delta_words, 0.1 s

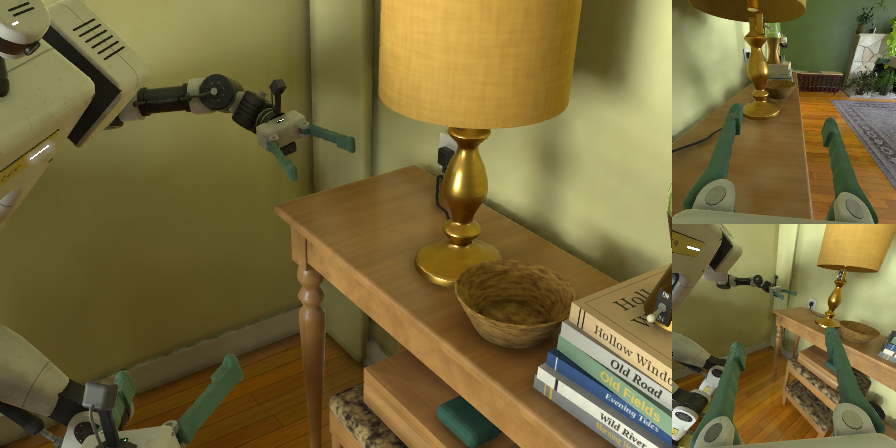R -188 599 717, 17 7 98, 95 -28 -15, 124. L -33 631 1406, 60 7 -80, -80 15 -58, 124. Camera 1500, 0 48 87, 100 1 0

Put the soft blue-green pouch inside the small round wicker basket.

R down 21 tipaway 0 L down 21 tipaway 0
